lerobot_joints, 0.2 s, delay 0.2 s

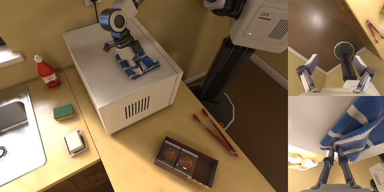R joints 137 42 55 -7 -85 65, 568 -547 304, 1 42 -91, -100 4 0, 11. L joints 155 0 86 0 -69 0, 564 248 400, 0 0 -100, 0 -100 0, 96. Torso joints 774. Camera 1034 -419 844, -54 -12 -84, -27 96 4
{"right_j1.pos": 136.8, "right_j2.pos": 42.0, "right_j3.pos": 55.1, "right_j4.pos": -7.3, "right_j5.pos": -85.3, "right_j6.pos": 64.8, "right_grip.pos": 11, "left_j1.pos": 155.0, "left_j2.pos": 0.1, "left_j3.pos": 86.0, "left_j4.pos": -0.1, "left_j5.pos": -68.9, "left_j6.pos": 0.0, "left_grip.pos": 100, "t1.pos": 774.3}

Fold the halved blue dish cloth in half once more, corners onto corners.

{"right_j1.pos": 138.2, "right_j2.pos": 42.8, "right_j3.pos": 56.9, "right_j4.pos": -8.4, "right_j5.pos": -84.6, "right_j6.pos": 65.3, "right_grip.pos": 6, "left_j1.pos": 155.0, "left_j2.pos": 0.1, "left_j3.pos": 86.0, "left_j4.pos": -0.1, "left_j5.pos": -68.9, "left_j6.pos": 0.0, "left_grip.pos": 100, "t1.pos": 774.3}
